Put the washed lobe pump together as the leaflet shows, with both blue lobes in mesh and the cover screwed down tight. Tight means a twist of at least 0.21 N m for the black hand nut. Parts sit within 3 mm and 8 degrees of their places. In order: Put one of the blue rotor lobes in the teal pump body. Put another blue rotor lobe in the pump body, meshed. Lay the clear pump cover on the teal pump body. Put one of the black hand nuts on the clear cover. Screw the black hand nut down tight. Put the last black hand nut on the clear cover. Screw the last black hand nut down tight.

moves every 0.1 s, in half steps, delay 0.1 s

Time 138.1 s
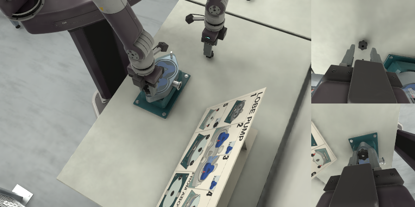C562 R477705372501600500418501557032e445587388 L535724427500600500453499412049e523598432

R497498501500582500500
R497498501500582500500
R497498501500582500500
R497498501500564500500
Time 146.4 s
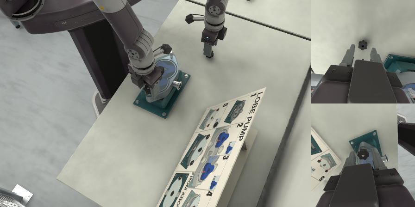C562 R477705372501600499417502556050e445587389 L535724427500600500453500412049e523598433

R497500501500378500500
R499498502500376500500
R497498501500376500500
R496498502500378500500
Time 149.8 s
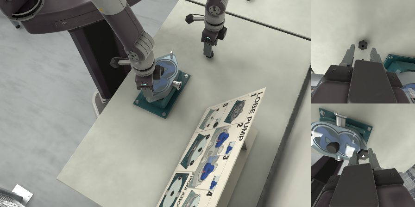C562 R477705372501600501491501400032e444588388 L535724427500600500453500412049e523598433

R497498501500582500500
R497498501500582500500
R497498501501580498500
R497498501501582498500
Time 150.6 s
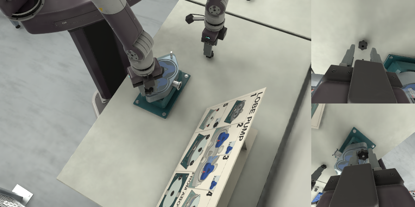C562 R477705372501600500404501472032e444587388 L535724427500600500453499412049e523598433

R497498501501582498500
R497498501501582498500
R497498501501582498500
R497498501500580500500
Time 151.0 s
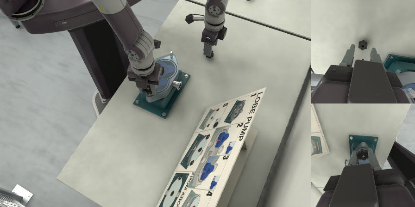C562 R477705372501600499405501531032e445587388 L535724427500600500453499412049e523598432

R497498501500580500500
R496498502500582500500
R496498502500582500500
R496498502500582500500
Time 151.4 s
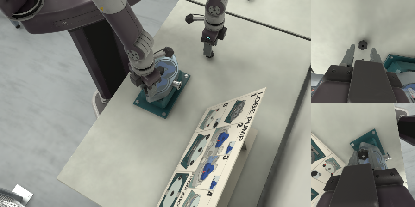C562 R477705372500600499439501579032e445588388 L535724427500600500453499412049e523598432

R496498502500580500500
R497498501500564500500
R497498501500532500500
hold
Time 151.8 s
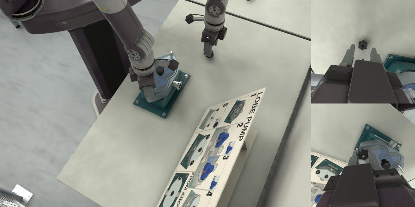C562 R477705372500600499489501599032e445588389 L535724427500600500453499412049e523598433

hold
R497498501500500500517
hold
hold
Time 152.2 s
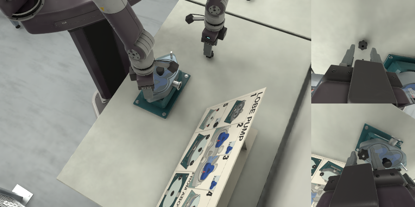C562 R477705372500600499493501600049e445588389 L535724427500600500453500412049e523598432

hold
hold
R497498501500474500500
R499498502500426500500
R499498502500390500500
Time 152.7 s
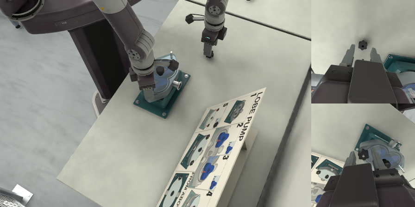C562 R477705372500600499479501598049e445588388 L535724427500600500453500412049e523598433

R497500501498378499500
R497500501498378499500
R496498502500376500500
R499498502500376500500
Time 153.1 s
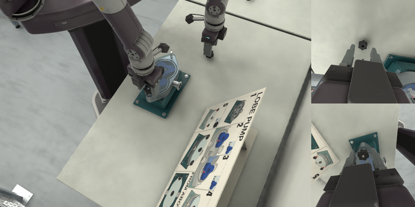C562 R477705372501600498411502546049e445588389 L535724427500600500453500412049e523598433

R499498502500378500500
R497498501500378500500
R497498501500378500500
R497498501500378500500
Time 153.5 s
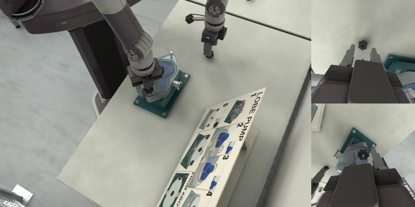C562 R477705372502600500409502459049e444587388 L535724427500600500453500412049e523598433

R499498502500378500500
R497498501500376500500
R497498501500378500500
R496498502498402499500
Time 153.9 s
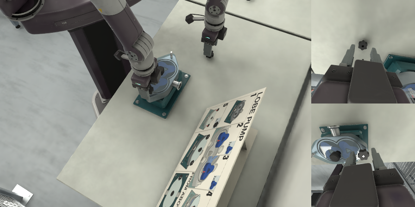C562 R477705372501600501474502403049e444588388 L535724427500600500453500412049e523598433

R496500502498450499500
hold
R496498500
hold
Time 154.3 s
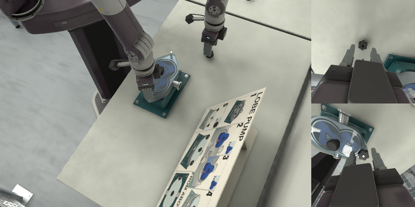C562 R477705372501600501508501400049e444588388 L535724427500600500453500412049e523598433

R497498501
hold
hold
R497498501500500500495
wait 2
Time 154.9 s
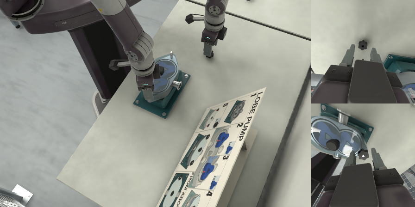C562 R477705372501600501507501400049e444588388 L535724427500600500453500412049e523598433

R497498501500500500495
hold
R499498502500500500495
hold
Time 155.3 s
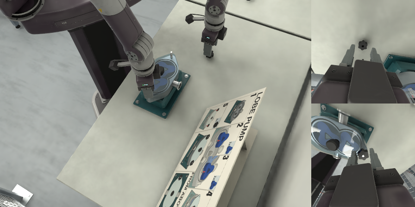C562 R477705372501600501507501400039e444588388 L535724427500600500453500412049e523598433

R497500501500500500495
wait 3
R497498501500500500495
hold
hold
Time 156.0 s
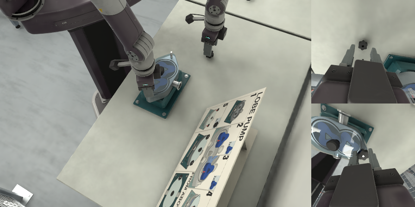C562 R477705372501600501507501400032e444588388 L535724427500600500453499412049e523598432

hold
R497498501500518500500
R497498501500550500500
R497498501500574500500
R497498501500582500500
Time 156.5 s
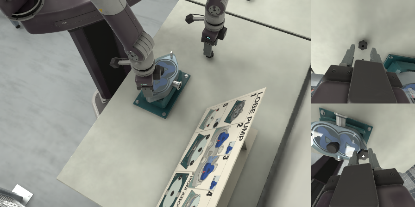C562 R477705372501600501491501400032e444588388 L535724427500600500453499412049e523598432

R497498501500582500500
R497498501500580500500
R497498501500582500500
R497498501500582500500
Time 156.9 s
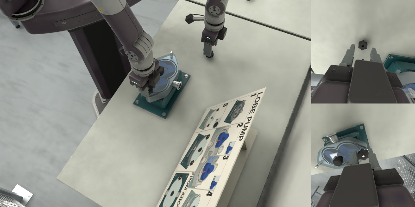C562 R477705372501600501443501418032e444588388 L535724427500600500453500412049e523598433

R497498501500582500500
R497498501501582498500
R496498502501580498500
R496498502501580498500
